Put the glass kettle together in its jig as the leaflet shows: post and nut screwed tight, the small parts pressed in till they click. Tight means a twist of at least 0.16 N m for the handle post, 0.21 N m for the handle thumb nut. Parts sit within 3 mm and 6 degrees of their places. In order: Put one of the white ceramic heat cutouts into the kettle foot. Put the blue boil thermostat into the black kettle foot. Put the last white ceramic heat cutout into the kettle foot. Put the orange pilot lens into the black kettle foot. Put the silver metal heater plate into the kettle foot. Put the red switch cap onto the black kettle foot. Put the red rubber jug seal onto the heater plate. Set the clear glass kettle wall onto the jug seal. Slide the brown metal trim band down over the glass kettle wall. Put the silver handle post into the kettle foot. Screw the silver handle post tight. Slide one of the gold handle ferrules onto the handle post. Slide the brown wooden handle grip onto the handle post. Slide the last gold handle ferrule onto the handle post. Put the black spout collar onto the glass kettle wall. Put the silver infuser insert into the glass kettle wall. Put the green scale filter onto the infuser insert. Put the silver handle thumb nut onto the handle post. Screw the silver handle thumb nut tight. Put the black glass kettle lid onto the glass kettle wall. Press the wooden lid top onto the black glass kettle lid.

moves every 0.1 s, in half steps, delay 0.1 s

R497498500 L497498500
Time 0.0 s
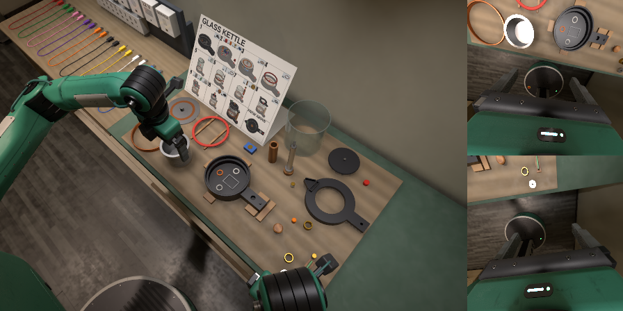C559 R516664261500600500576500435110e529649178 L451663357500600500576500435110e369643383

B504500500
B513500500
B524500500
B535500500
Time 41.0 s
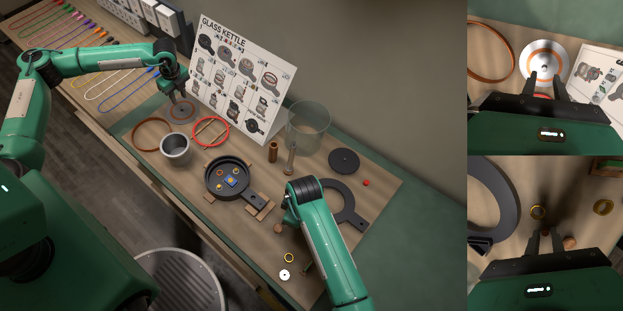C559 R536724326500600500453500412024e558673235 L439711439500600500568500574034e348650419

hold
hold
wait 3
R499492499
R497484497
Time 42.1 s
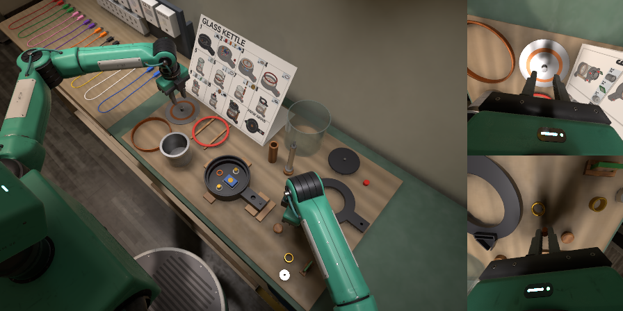C559 R536717326500600500452500412012e559671236 L439711439500600500568500574034e348650419

R474454516
R458466529
R442480541
R431492550
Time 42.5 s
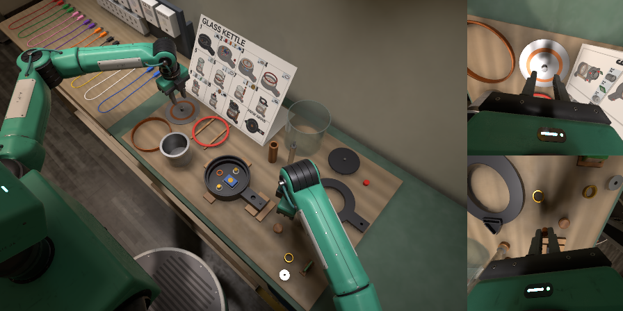C559 R529709331500600500452500412012e559670246 L439711439500600500568500574034e348650419

R425496553
R422496556e485492588
R421496555e487478587
R421496552e481484587
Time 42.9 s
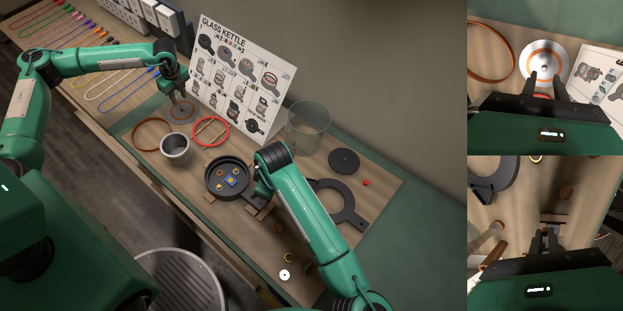C559 R513708343500600500452500412012e556668265 L439711439500600500568500574034e348650419

R421496552
R420494556
R420496556e463486589
R418496555e461470585
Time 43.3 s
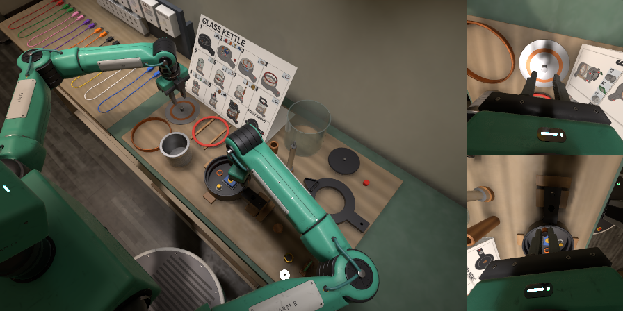C559 R496708355500600500452500412012e550667283 L439711439500600500568500574034e348650419

R425498550
R435504546
R451516534
R468524522
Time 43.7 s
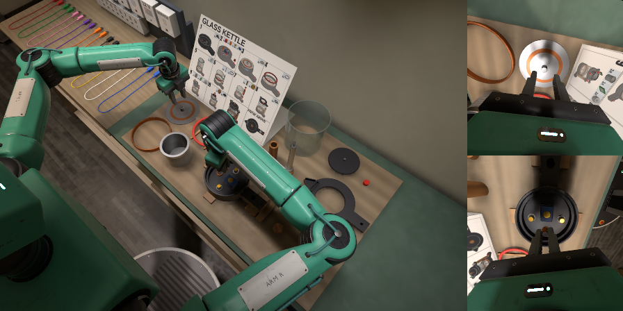C559 R481708366500600500452500412012e541665298 L439711439500600500568500574034e348649419

R483532509
R492538503
R499536499
R499532499
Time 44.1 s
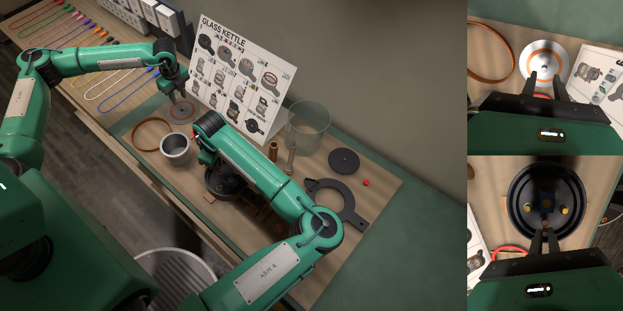C559 R478716369500600500452500412012e539669299 L439711439500600500568500574034e348649419

R501522499
R501512499
hold
hold
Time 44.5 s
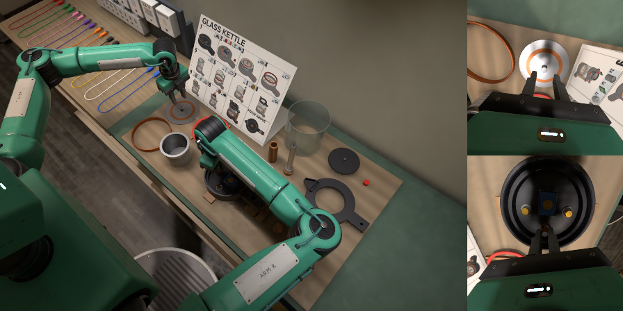C559 R478720369500600500452500412012e539671299 L439711439500600500568500574034e348649419

hold
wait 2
R501498496
hold
hold
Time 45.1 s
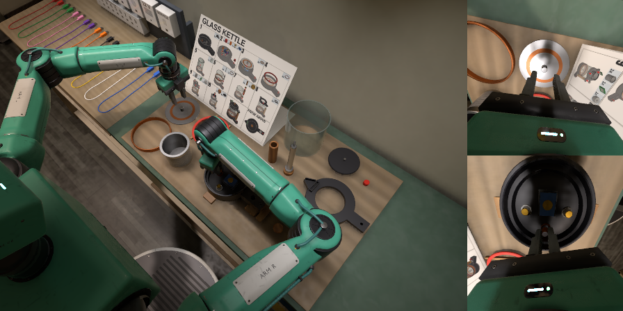C559 R478720369500600500452500412012e539671298 L439711439500600500568500574034e348649419

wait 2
R498500496
hold
R500500494
R500500494
R498502496
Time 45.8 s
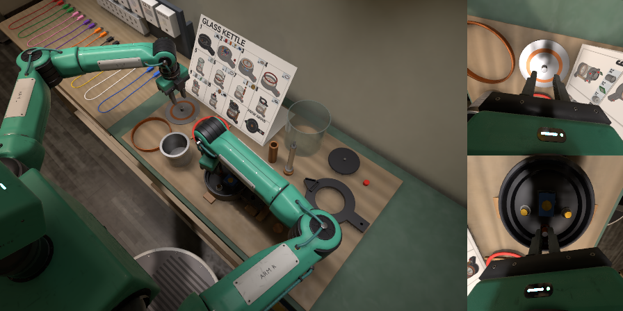C559 R478720368500600500452500412012e539671298 L439711439500600500568500574034e348649419

R500502497
R501502499
R501502499
R500502497
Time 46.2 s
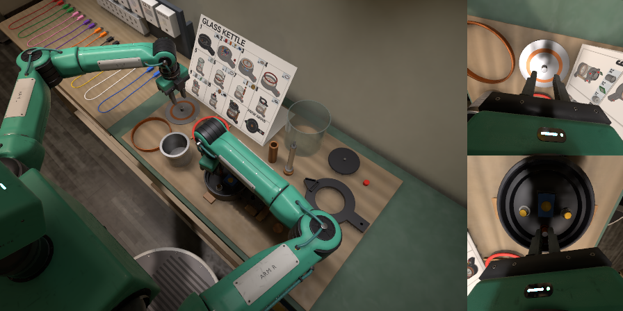C559 R478721368500600500452500412012e539671298 L439711439500600500568500574034e348649419

R499504499
hold
R501504499
R500504497
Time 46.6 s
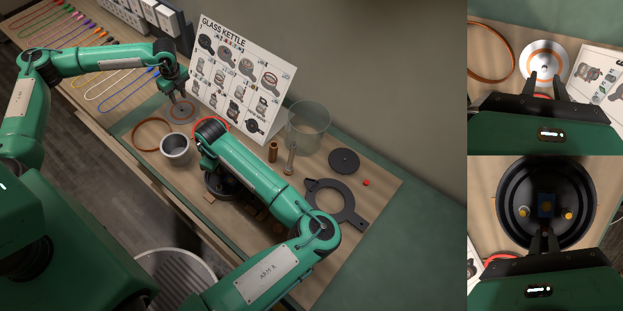C559 R477722368500600500452500412012e539672298 L439711439500600500568500574034e348649419

R500504497
R500504497
hold
hold
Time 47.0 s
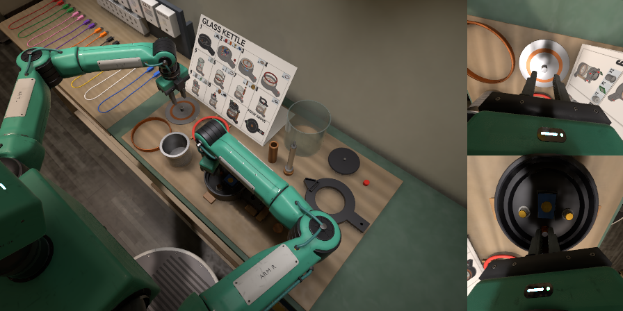C559 R478723368500600500452500412012e539672298 L439711439500600500568500574034e348649419

hold
R500500497
hold
hold
hold
hold
hold
hold
hold
R500496497
R500494497
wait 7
R500498497500500500514
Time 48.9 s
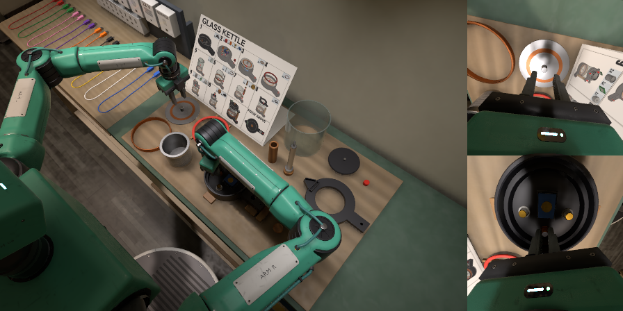C559 R478723368500600500452500412012e539672298 L439711439500600500568500574034e348649419

R500498497500500500510
hold
hold
hold
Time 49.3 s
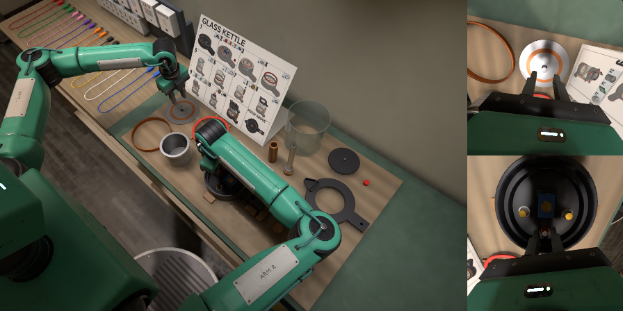C559 R478723368500600500452500412022e539672298 L439711439500600500568500574034e348649419

hold
R500492497
R500484497
R500468497
R501456496
R505446494500498500500
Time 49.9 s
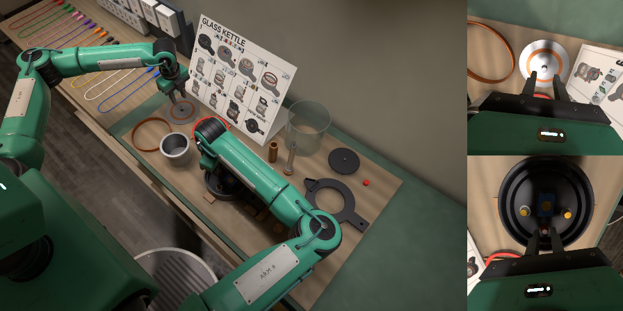C559 R478718368500600500452500412022e540669299 L439711439500600500568500574034e348649419

R514446488501496499500
R529456478500492500500
R549466466500488500505
R565480449500484500500
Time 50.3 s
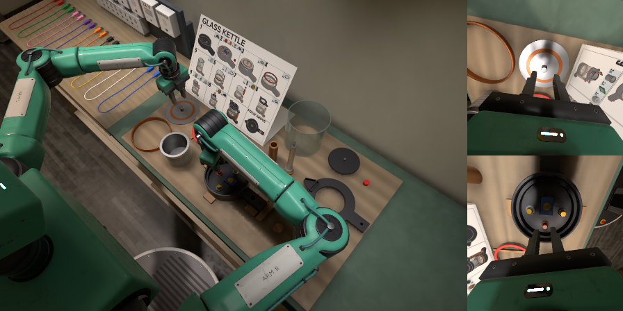C559 R482708365500600500456500410022e544664294 L439711439500600500568500574034e348649419

R576488437500482500500
R584492431500480500500
R589494432500480500500
R589496435499480499500
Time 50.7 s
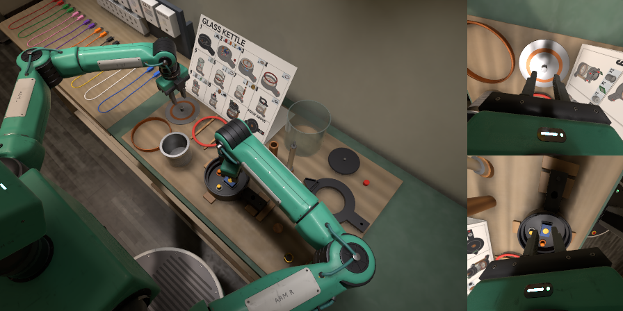C559 R499706353500600501469501405027e554662274 L439711439500600500568500574034e348649419

R587496437499478499500
R586496438500478500500
R586496438500480500505
R586496441499480499500
